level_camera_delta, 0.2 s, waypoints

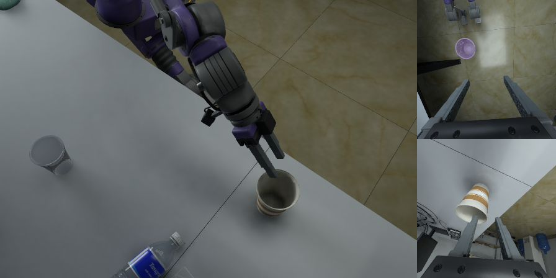R 136 638 289, 49 80 -34, 40 14 91, 40. L 402 508 821, 0 100 0, 63 0 78, 80. Camera 1520, -1 88 48, 100 1 0

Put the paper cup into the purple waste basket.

R518529488500500500460 L501500500
